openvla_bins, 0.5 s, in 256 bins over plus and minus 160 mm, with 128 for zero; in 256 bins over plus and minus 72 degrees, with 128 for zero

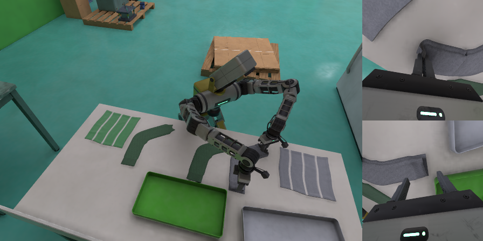R 283 292 993, 1 67 74, -23 72 -66, 70. L 484 168 1209, -7 70 71, -93 21 -30, 5. Base. Camera 1822, 0 -68 -74

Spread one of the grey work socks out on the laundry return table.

128 128 128 128 128 128 163 108 116 102 131 134 122 6 128 128 128
